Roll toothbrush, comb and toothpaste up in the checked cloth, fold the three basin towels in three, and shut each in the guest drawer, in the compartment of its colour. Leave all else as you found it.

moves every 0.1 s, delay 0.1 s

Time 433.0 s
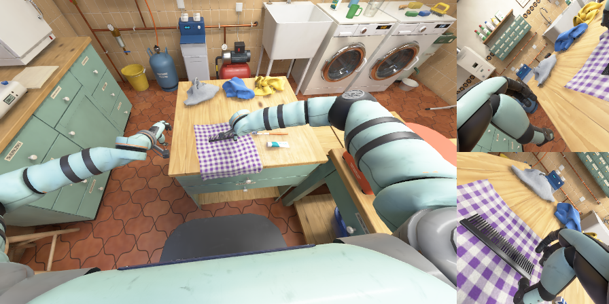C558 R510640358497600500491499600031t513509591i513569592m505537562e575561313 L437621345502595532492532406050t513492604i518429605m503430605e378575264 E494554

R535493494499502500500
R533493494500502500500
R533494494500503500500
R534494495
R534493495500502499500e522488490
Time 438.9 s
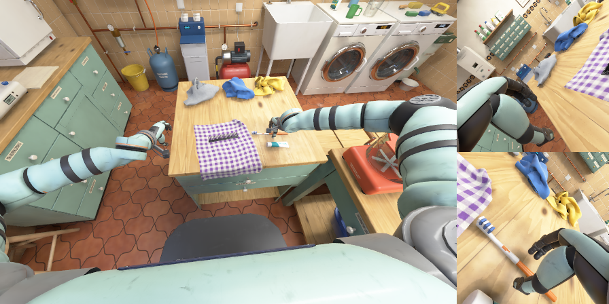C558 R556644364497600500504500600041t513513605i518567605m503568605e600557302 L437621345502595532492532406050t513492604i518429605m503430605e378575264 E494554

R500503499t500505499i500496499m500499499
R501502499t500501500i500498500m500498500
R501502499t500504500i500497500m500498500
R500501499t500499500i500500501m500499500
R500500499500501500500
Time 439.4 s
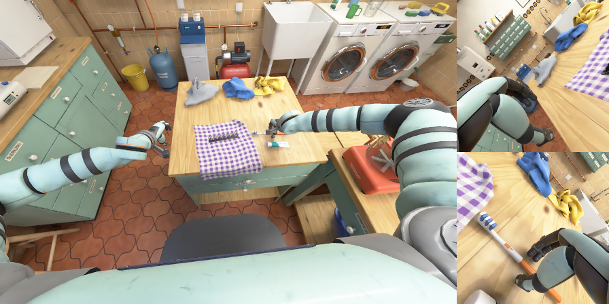C558 R556647364497600500504500600033t513517604i518562605m503563605e600559302 L437621345502595532492532406050t513492604i518429605m503430605e378575264 E494554

Ri500501500
hold
hold
R500500499t500505500i500495500m500495500
hold
hold
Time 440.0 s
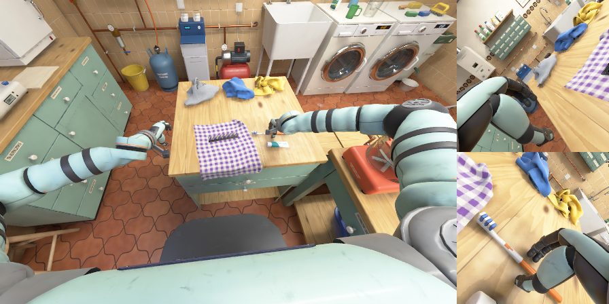C558 R556647364497600500505500600032t513517604i517561605m503562605e600559302 L437621345502595532492532406050t513492604i518429605m503430605e378575264 E494554

Rt500504500i500494500m500495500
Rt500504500i500494500m500495500
Ri500494500
Rt500504500i500493499m500495500
Rt500504500i500492499m500495500
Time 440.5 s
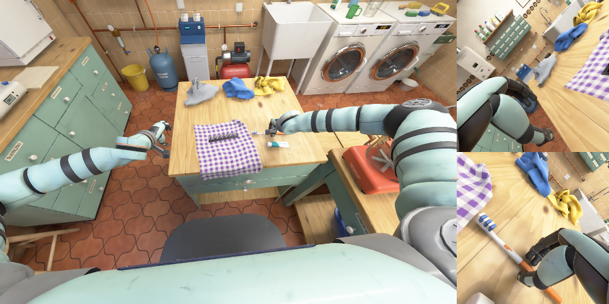C558 R556646365497600501505499600019t513523604i517557606m503554605e600559302 L437621345502595532492532406050t513492604i518429605m503430605e378575264 E494554

Ri500493499m500495500
Rt500504500i500494500m500495500
R500499498t500504500i500495500m500495500
R500496499t500499500i500495500m500499500
R500493499t500502499i500498499m500499499
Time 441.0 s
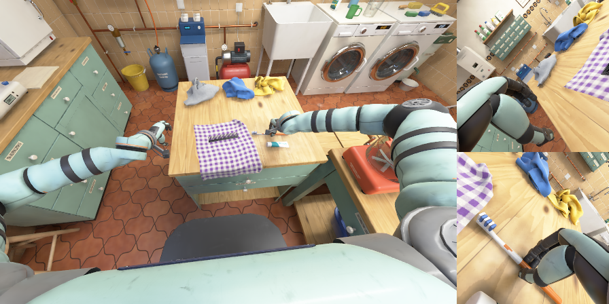C558 R556647364497600500505500600008t513527605i518549606m503548606e600559302 L437621345502595532492532406050t513492604i518429605m503430605e378575264 E494554

R500490499t500508498i500496499m500498499
R498489498t501514496i500495497m500496498
R494489496t501516495i499492497
R491489496t501514495m501495497e496492504
R491489497i499491497m501494498
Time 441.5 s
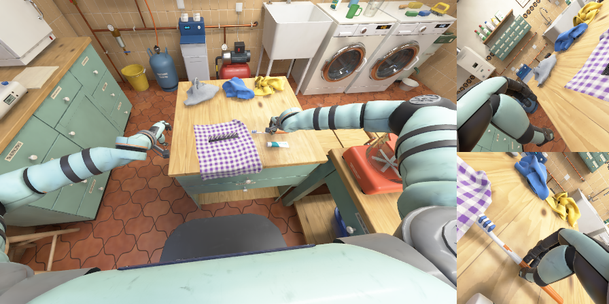C558 R555642364497600500505500600006t513528604i518547605m503548605e601556302 L437621345502595532492532406050t513492604i518429605m503430605e378575264 E494554

R490490497
R490490498t501513496i500490496
R485492496500499500500
R475496493500497500500
R467498492500497500500
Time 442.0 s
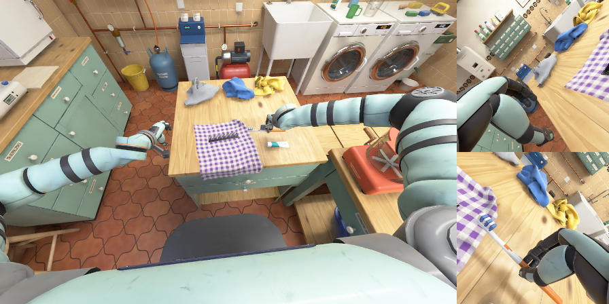C558 R549638362497600500504500600006t513528604i518547605m504547606e598553304 L437621345502595532492532406050t513492604i518429605m503430605e378575264 E494554

R464498492500497500500
R464498492500497500500e479503510
R465498493500496500500
R467498493500496500500
R467498493500497500500
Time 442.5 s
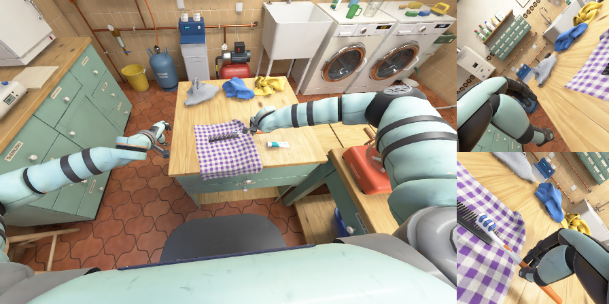C558 R530638359497600500498500600006t513528604i518547605m504547606e588556309 L437621345502595532492532406050t513492604i518429605m503430605e378575264 E494554

R466498493500497500500
R465498492500496501500e474504507
R465499491501496501500e474504506
R465499491501497500500
R471501492500498500500
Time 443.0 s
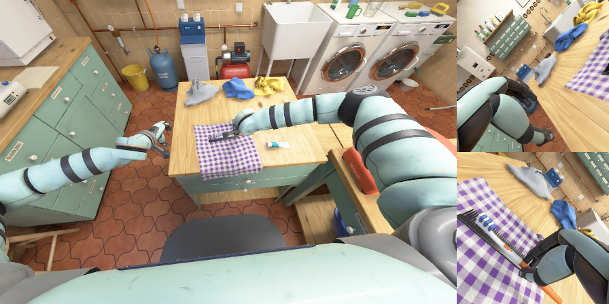C558 R510638356497600500491500600006t513528604i518547605m504547606e575559313 L437622345502595532492532406050t513492604i518429605m503430605e378575264 E494554

R482505494
R489508496
R490508497
R493506497
R497502498
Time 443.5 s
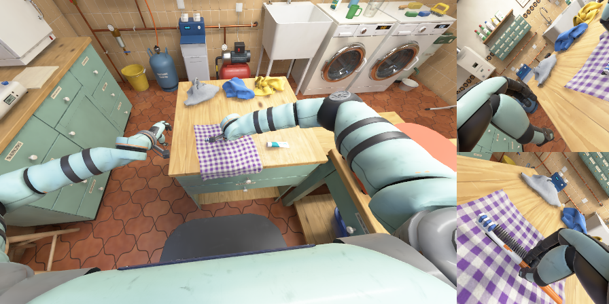C558 R499641353497600499489500599006t513528604i518547605m504547606e566563314 L437622345502595532492532406050t513492604i518429605m503430605e378575264 E494554

hold
hold
hold
R502500498
R502502497
R501503498
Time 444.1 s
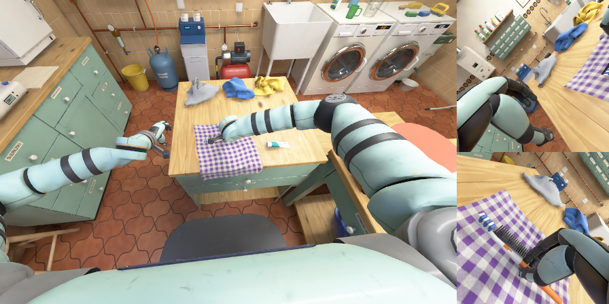C558 R498642353497600500489500599006t513528604i518547605m504547606e565564314 L437622345502595532492532406050t513492604i518429605m503430605e378575264 E494554

R500503499
R500503499t502514495i499492497m500495497
R501502498
hold
hold
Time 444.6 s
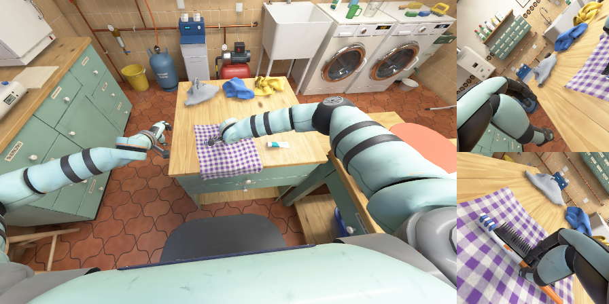C558 R498645353497600500489500599006t514528604i517547605m504547605e565566313 L437622345502595532492532406050t513492604i518429605m503430605e378575264 E494554

hold
Rt500507498i500496499m500498499
Rt499500500i500499500m500500501
Rt500499500i500501500m500501500
Rt500498500i500501500m500502500
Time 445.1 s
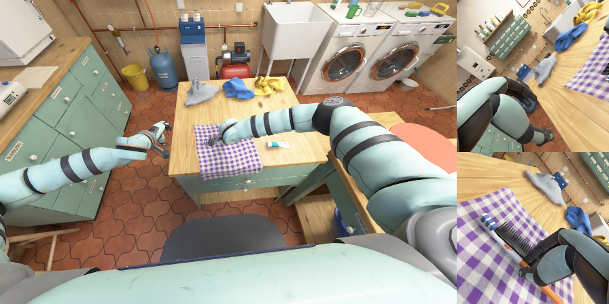C558 R498645353497600500489500599007t514528604i517548606m503547605e565566313 L437622345502595532492532406050t513492604i518429605m503430605e378575264 E494554

Rt500498499i500502499m500502499
Rt500498500i500503500m500503500
Rt500497500i500503500m500503500
Rt500499500i500504500m500504500
Rt500496500i500506500m500507500
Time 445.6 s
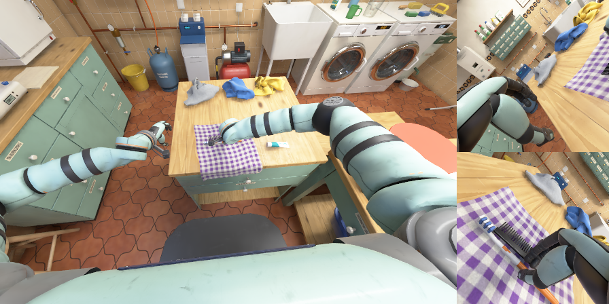C558 R498645353497600500489500599013t513525604i517551606m503550605e565566313 L437622345502595532492532406050t513492604i518429605m503430605e378575264 E494554

Ri500506500
hold
hold
hold
hold
hold
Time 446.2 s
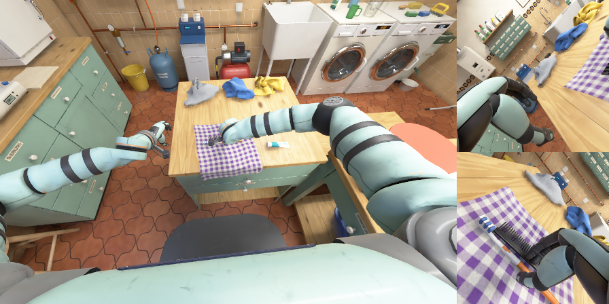C558 R498645353497600500489500599024t513521604i517558606m503557605e565566313 L437622345502595532492532406050t513492604i518429605m503430605e378575264 E494554

R501492500t500499500i500501500m500502500
R501485500t500498500i500502500m500503500
R501484499t500497500i500503500
R500485499e500489503
R500490499
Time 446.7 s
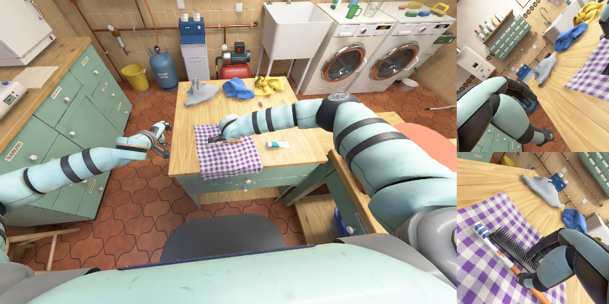C558 R498640353497600500489500599028t513519604i517560606m503560605e566563314 L437622345502595532492532406050t513492604i518429605m503430605e378575264 E494554

hold
hold
hold
R519497497500501500500t500498500i500501500m500502500
R536495496500502500500i500502500m500503500
R541495496500502500500t500497500i500503500
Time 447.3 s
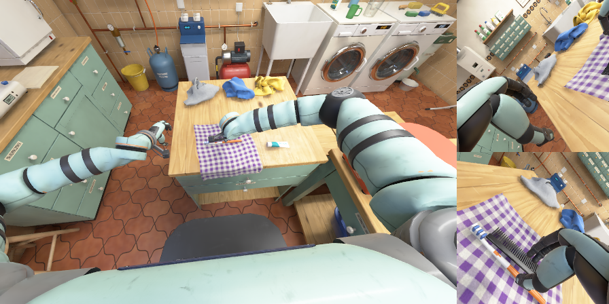C558 R502638352497600500490500600030t513518604i517561606m503561605e570560314 L438622345502595532492532406050t513492604i518429605m503430605e378575264 E494554

R541497496500503500500m500502500e531492493
R540498496500503500500t500497500i500503500m500502500e529491492
R538497496500502500500m500502500
R537497498499503500500t500497500i500503500m500503500
R538497499499503500500i500502500
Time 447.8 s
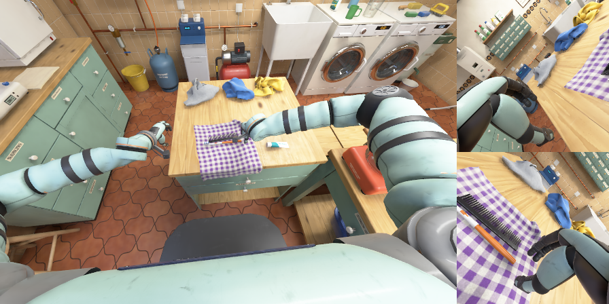C558 R523637350496600500495499600037t513514604i517565606m503564605e587557310 L437622345502595532492532406050t513492604i518429605m503430605e378575264 E494554

R540497497500503500500t500497500i500503500m500503500
R540497495500503499500i500502500e526491486
R540497494500502499500t500497500i500503500m500503500e525489486
R538497495500502500500e523491485 Le500498503
R528501497t500498500
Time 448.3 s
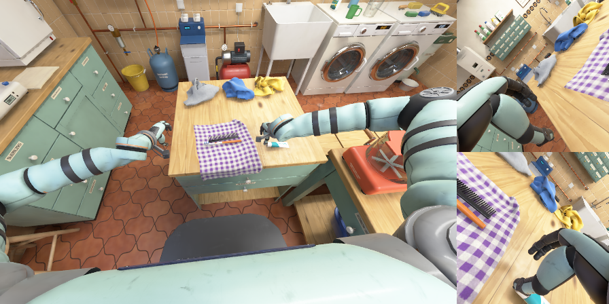C558 R544635348497600500500500600044t513511604i517568606m503568605e603552301 L437621345502595532492532406050t513492604i518429605m503430605e378575264 E494554

R518504499500501500500
R515507499
R514508499
R509508498500501500500
R504508498
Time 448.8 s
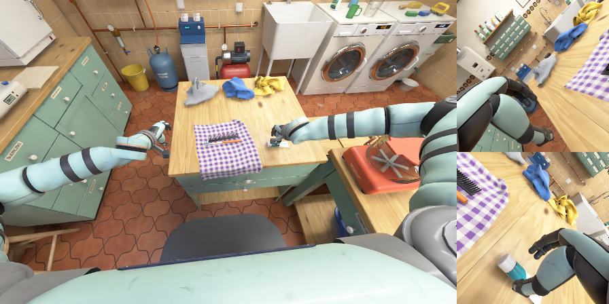C558 R556639347497600500502500600047t513509604i517570606m503569605e609552296 L437621345502595532492532406050t513492604i518429605m503430605e378574265 E494554

R502510499
R500510499
R500507499
R500504500
R500504500
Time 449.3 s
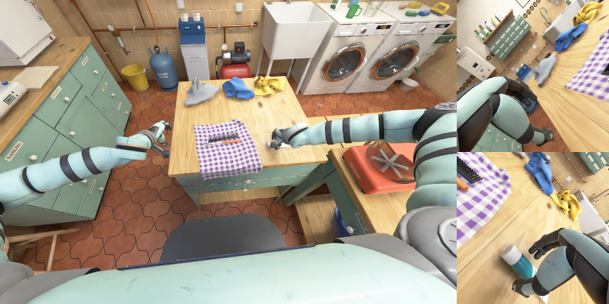C558 R557644347497600500502500600047t513509604i517570606m503569605e609556296 L437621345502595532492532406050t513492604i518429605m503430605e377574265 E494554

R500504499
R500502499
hold
hold
Rt500504500i500498500m500497500
Rt500506500i500496500m500495500
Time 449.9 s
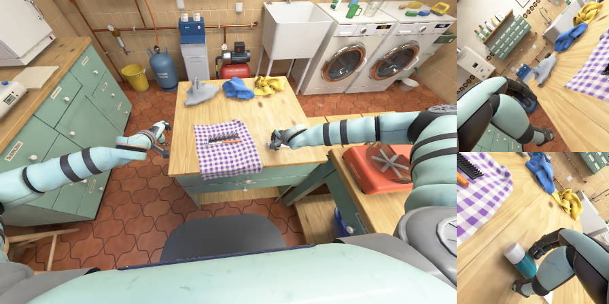C558 R557646348497600500502500600047t513509604i517570606m503569605e608557296 L437621345502595532492532406050t513492604i518429605m503430605e377574265 E494554

Rm500495500
Rt500505500i500495500m500495500
Rt500504500i500495500m500495500
Ri500494500m500495500
Rt500503500i500494500m500495500
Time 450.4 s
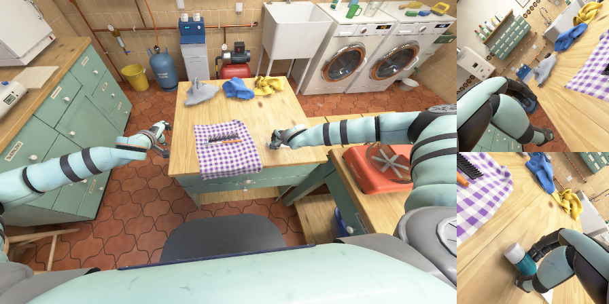C558 R557646348497600500502500600033t513516604i517563606m503562605e608557296 L437621345502595532492532406050t513492604i518429605m503430605e377574265 E494554

Rt500504500i500494500m500495500
Ri500494500m500494500
Rt500504500i500494500m500494500
Rt500499500i500494500m500499500
Ri500493500
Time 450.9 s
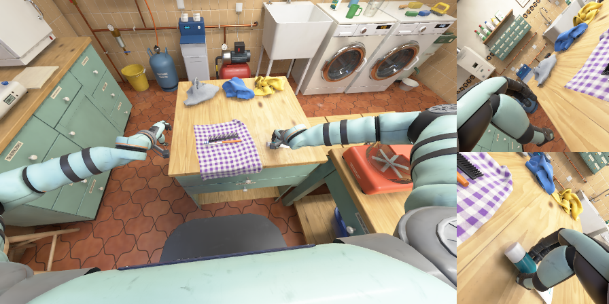C558 R557646348497600500502500600023t513519605i517555606m503556606e608557296 L437621345502595532492532406050t513492604i518429605m503430605e377574265 E494554

Rt500504499i500497499m500497499
Rt501510498i500496498m500496498
Rt501515497i500495497m500495498
hold
Ri500494498
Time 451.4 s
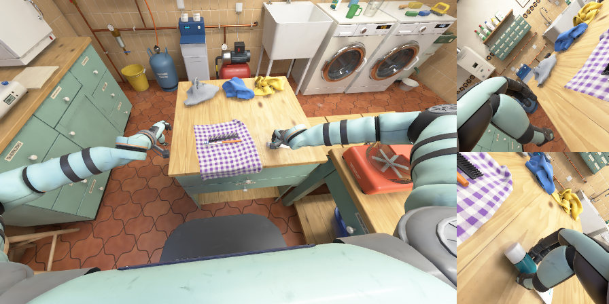C558 R557646348497600500502500600021t513520604i518553605m503555605e608557296 L437621345502595532492532406050t513492604i518429605m503430605e377574265 E494554

Rt501512498
hold
R499499499
hold
hold
R500495499
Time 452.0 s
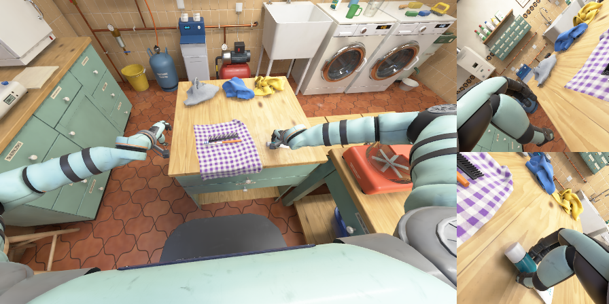C558 R557646348497600500502500600021t513520605i518553605m503555605e608557296 L437621345502595532492532406050t513492604i518429605m503430605e377574265 E494554

R500492499
R500491499
R499490499
R495489500
R490488502e493492507
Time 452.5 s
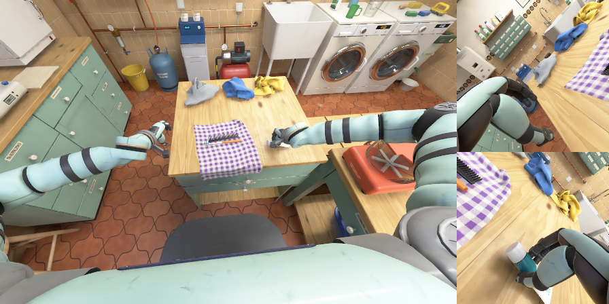C558 R557643347497600500502500600021t513520605i518553605m503555605e609555296 L437621345502595532492532406050t513492604i518429605m503430605e377574265 E494554

R488487502
R488487502
R488487502
R487488502
R480493502500499500500
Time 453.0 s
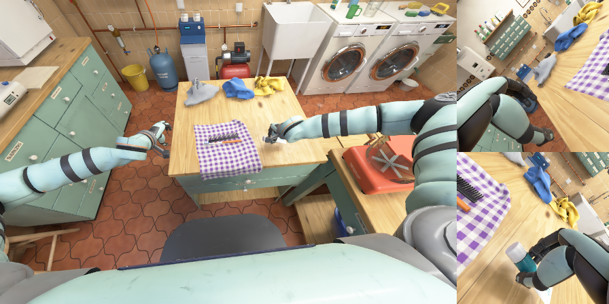C558 R551637349497600500502500600021t513520605i518553605m503555605e606552299 L437622345502595532492532406050t513492604i518429605m503430605e378574265 E494554

R472497503500497500500t499511497
R469498503500497500500
R468497502500497500500
R469496503500497500500e477502513
R470495504500498500500e476500513
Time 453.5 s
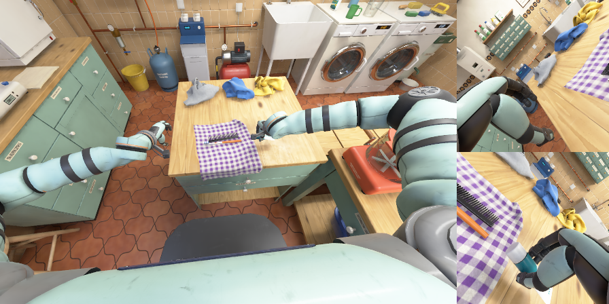C558 R536636351497600500498500600021t513520604i518553605m503555605e597554305 L437622345502595532492532406050t513492604i518429605m503430605e378574264 E494554

R469496504500498500500e475503512
R468497505501497500500e474505510
R468498505501497500500e473505509
R469499504500497500500e473505508
R469499504500497500500e474505507
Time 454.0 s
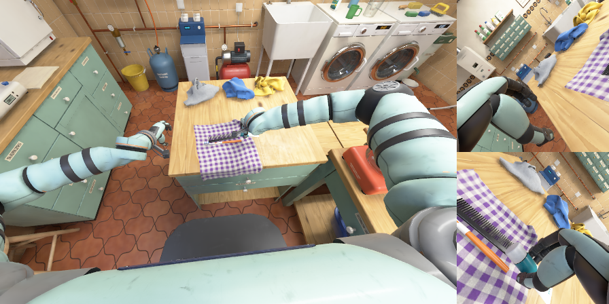C558 R519635355497600500493500600021t512520604i518553605m503555605e583555311 L437622345502595532492532406050t513492604i518429605m503430605e378574264 E494554

R470497504501497501500e474504506
R470497504501497501500
R471498504500498500500
R479501502500499500500
R488504500t501511497m501495499
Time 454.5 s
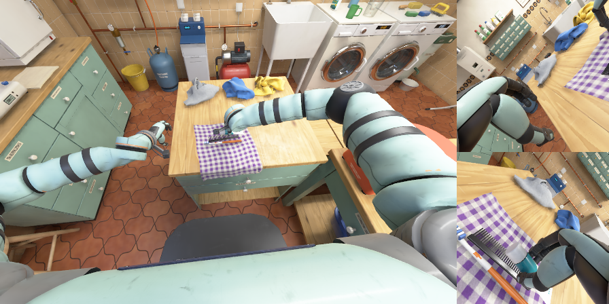C558 R502635358497600499488501599021t512520604i518553605m503555605e568557315 L437622345502595532492532406050t513492604i518429605m503430605e378574264 E494554

R492505500
R492505501
R492505501
R492504500
R496502499
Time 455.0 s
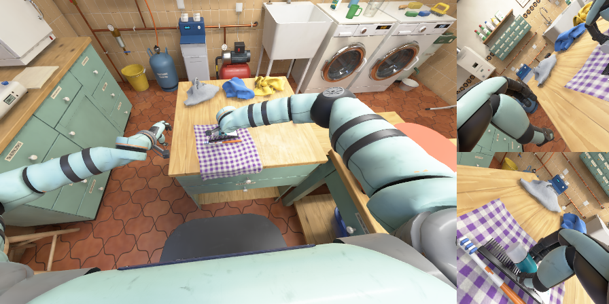C558 R495638359497600499488501599021t513520604i518553605m504555606e562561315 L437622345502595532492532406050t513492604i518429605m503430605e378574264 E494554

hold
hold
hold
hold
hold
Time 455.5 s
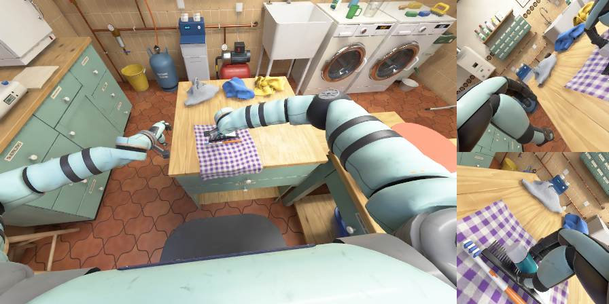C558 R494639359497600499488500599021t513520604i518553605m504555606e560562315 L437622345502595532492532406050t513492604i518429605m503430605e378574264 E494554

R501498500
R502498500
hold
hold
hold
R501502499
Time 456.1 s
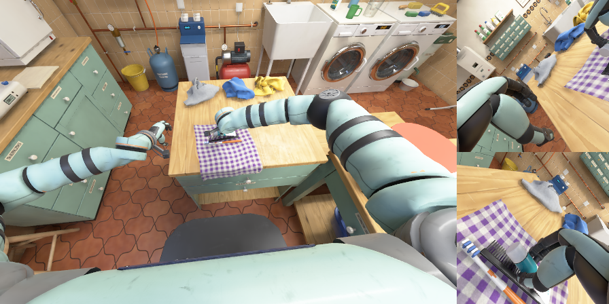C558 R495639359497600499488500599021t513520604i518553605m504555606e561562315 L437622345502595532492532406050t513492604i518429605m503430605e378574264 E494554

R501506499
R501507499t502511498m500495498
R501506499
R501504499
R500502499
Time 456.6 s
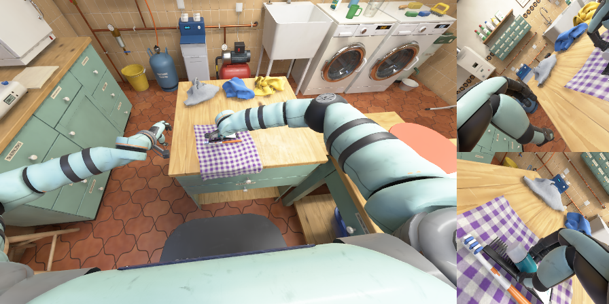C558 R495643359497600499488500599021t514520604i518553605m504555605e560564314 L437622345502595532492532406050t513492604i518429605m503430605e378574264 E494554

R500501499
R501501499
R501501498
R501501498
R501500499
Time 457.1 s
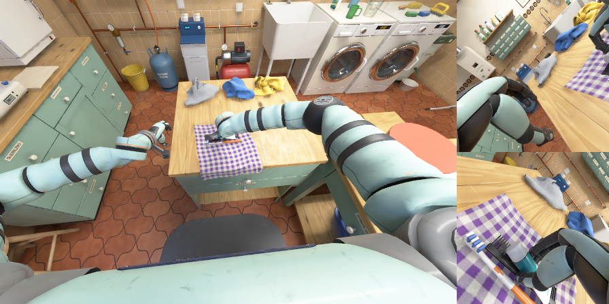C558 R494644359497600499488500599021t514520604i518553605m504555605e559566314 L437622345502595532492532406050t513492604i518429605m503430605e378574264 E494554

hold
hold
hold
Rt499512497
Rt499509498i499495499m500497499
Rt500503500i500498500m500499500
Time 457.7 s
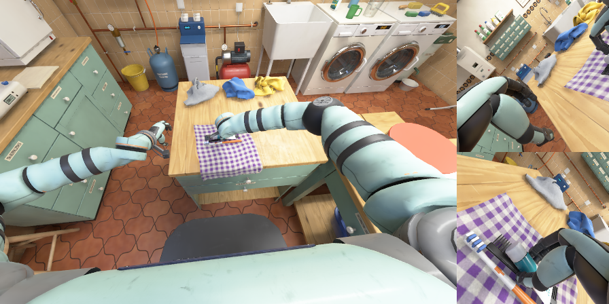C558 R494645359497600499488500599021t514520604i518553605m504554605e559566314 L437622345502595532492532406050t513492604i518429605m503430605e378574264 E494554

Rt501499500i500501500m500501500
Rt501498500m500501500
Rt500498500i500502500m500502500
Rt500498500i500503500m500503500
Rt500497500i500503500m500503500
